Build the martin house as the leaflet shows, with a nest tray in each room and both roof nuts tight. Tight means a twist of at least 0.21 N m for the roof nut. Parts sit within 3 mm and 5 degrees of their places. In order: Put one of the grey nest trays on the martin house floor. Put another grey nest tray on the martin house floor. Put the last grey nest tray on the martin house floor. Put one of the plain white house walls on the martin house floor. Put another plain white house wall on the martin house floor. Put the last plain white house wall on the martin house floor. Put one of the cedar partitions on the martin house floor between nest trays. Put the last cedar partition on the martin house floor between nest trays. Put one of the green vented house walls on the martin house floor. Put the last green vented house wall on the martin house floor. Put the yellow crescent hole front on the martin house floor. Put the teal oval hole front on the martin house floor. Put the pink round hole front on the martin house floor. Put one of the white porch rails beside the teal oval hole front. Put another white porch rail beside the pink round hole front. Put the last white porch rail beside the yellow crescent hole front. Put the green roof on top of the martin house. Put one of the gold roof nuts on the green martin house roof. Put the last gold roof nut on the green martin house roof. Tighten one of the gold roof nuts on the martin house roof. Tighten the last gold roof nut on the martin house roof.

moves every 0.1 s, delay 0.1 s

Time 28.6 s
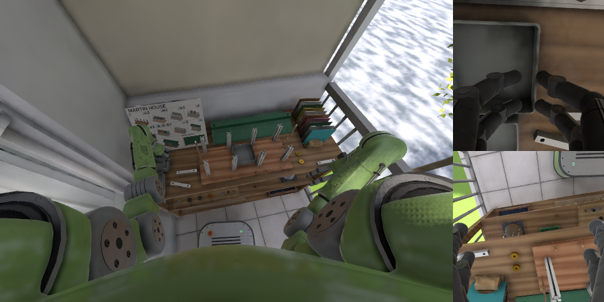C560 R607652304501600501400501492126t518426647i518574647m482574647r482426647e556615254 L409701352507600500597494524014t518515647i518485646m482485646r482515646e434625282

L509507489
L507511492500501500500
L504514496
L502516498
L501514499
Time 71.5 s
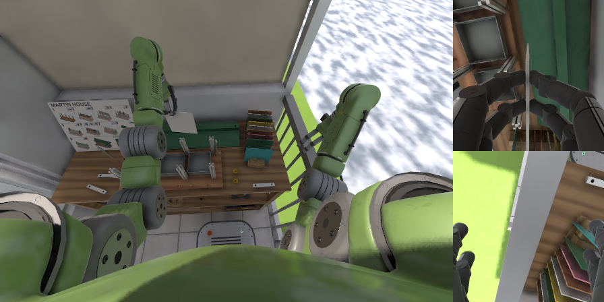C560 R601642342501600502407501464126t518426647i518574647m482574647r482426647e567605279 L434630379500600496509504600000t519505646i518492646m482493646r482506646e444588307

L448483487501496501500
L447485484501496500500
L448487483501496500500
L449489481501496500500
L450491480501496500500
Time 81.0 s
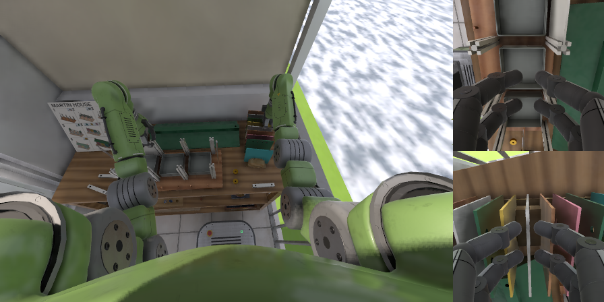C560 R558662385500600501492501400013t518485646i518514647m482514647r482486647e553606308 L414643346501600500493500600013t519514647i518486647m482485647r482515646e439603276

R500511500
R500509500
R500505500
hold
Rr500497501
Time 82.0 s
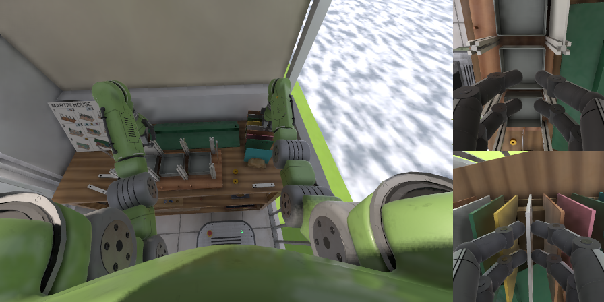C560 R557667386500600502492502400004t518490646i518510647m482510647r482491647e553607309 L414643346501600500493500600013t519514647i518486647m482485647r482515646e439603276

Rt500505500i500499499m500499499r500501499
Rt500505498i500491496m500491496r500509496
Rt500513492i500478488m500478488r500522488
Rt500521486i500467479m500467479r500532479
Rt500523486i500466477m500466477r500534477
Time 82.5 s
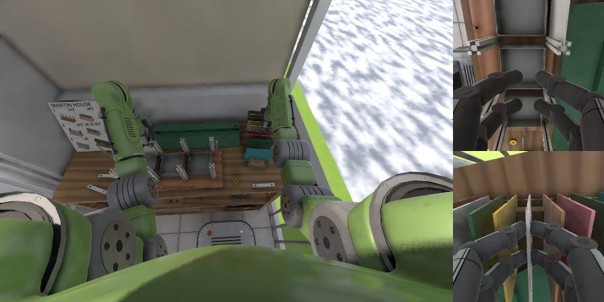C560 R557667386500600501492502400000t518493646i518507646m482507646r482493646e553607309 L414643346501600500493500600013t519514647i518486647m482485647r482515646e439603276

Rt500522487i500467478r500533478
Rm500467478
R501497498
R501493498
R500487499
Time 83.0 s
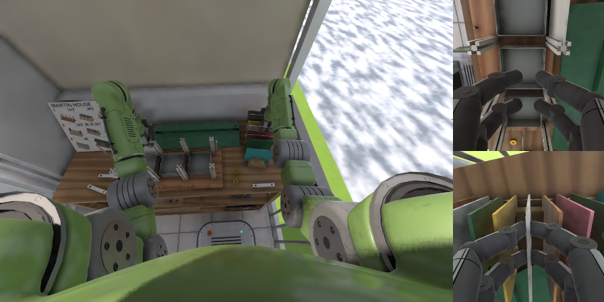C560 R558666385500600502492502400000t518493646i518507646m482507646r482494646e553607308 L414643346501600500493500600013t519514647i518486647m482485647r482515646e439603276

R500481499
R500478498
R500480498
R500483498
R500490499
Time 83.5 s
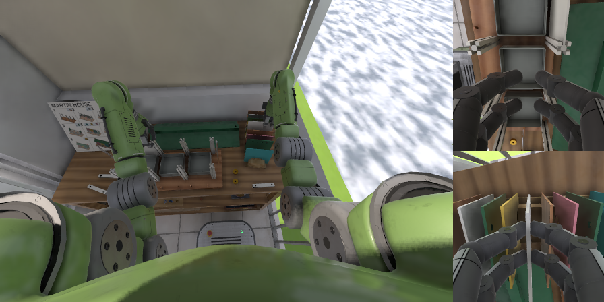C560 R558656385500600502492502400000t518493646i518507646m482507646r482494646e553603309 L414643346501600500493500600013t519514647i518486647m482485647r482515646e439603276

R500496499
hold
hold
R498493498
R494486498500499500500
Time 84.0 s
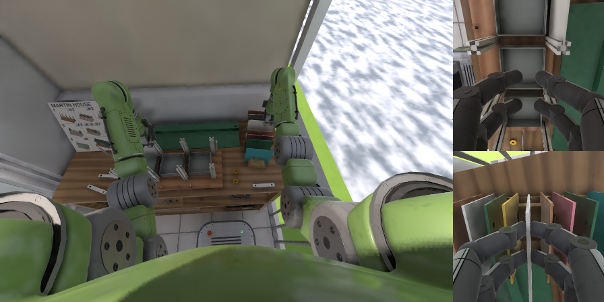C560 R557655385500600501492501400000t518493646i518507646m482507646r482494646e552603309 L414643346501600500493500600013t519514647i518486647m482485647r482515646e439603276

R485482500500498500500e498496503 Le500495500
R475480501500498500500
R465478502500497500500
R457477502501496501500
R452478500501495501500
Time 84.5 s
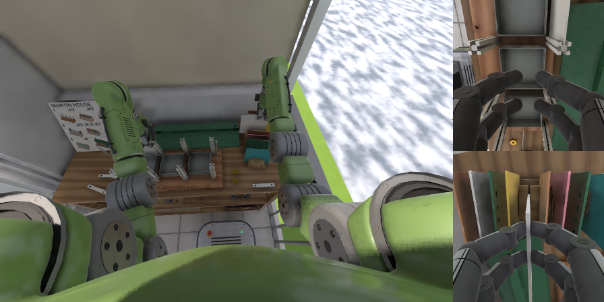C560 R544645386500600502496502400000t518493646i518507646m482507646r482494646e548599310 L414643346501600500493500600013t519514647i518486647m482485647r482515646e439602275

R451478498501495500500
R451478496500496501500
R451479493500497501500 L501499498
R451479489
R453480486500498500500
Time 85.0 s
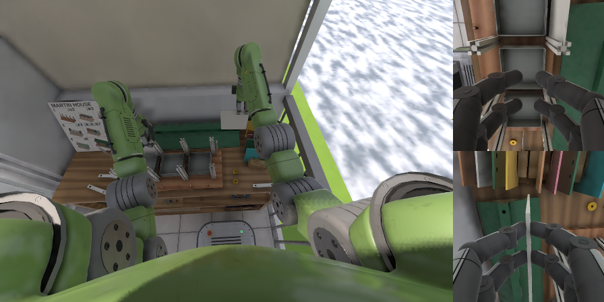C560 R515633384499600503503503400000t518493646i518507646m482507646r482494646e533591311 L414643346501600500493500600013t519514647i518486647m482485647r482515646e439602275

R455480484500498501500
R456479483500498501500
R456481482
R456486480
R457489477500499500500
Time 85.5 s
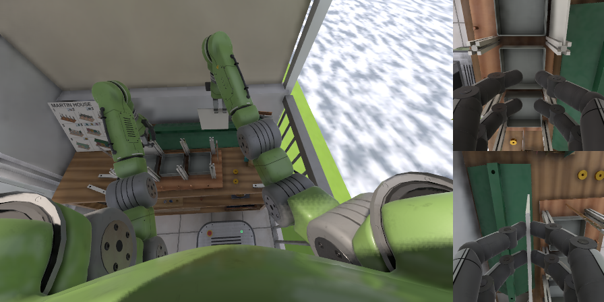C560 R490623375499600503506503400000t518493646i518507646m482507646r482494646e521585308 L415643346501600500493500600013t519514647i518486647m482485647r482515646e439602275

R459492476
R466499478
R474506480499499501500
R484510485
R491510489
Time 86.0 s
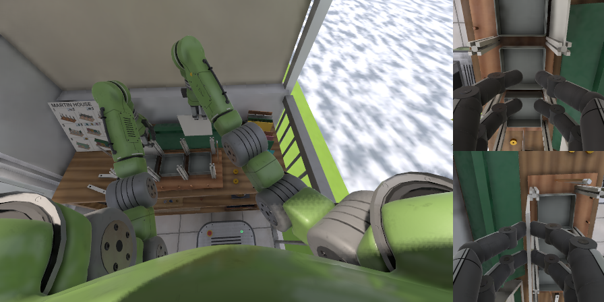C560 R473624365499600503508503400000t518493646i518507646m482507646r482494646e513586303 L415643346501600500493500600013t519514647i518486647m482485647r482515646e439602276

R496506493500500500500
R500501497
hold
hold
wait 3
R502498498
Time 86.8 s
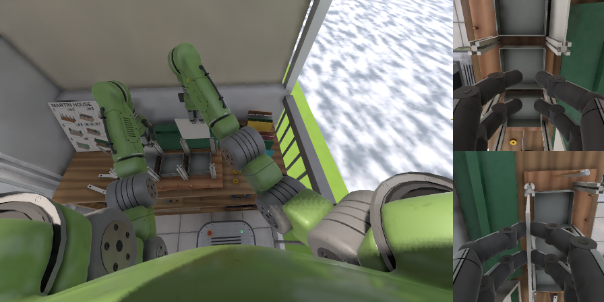C560 R471626363499600503508503400000t518493646i518507646m482507646r482494646e512588302 L415643346501600500493500600013t519514647i518486647m482485647r482515646e439602275

hold
R502499499
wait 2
R501500498
R501502498
R501503498e500500501
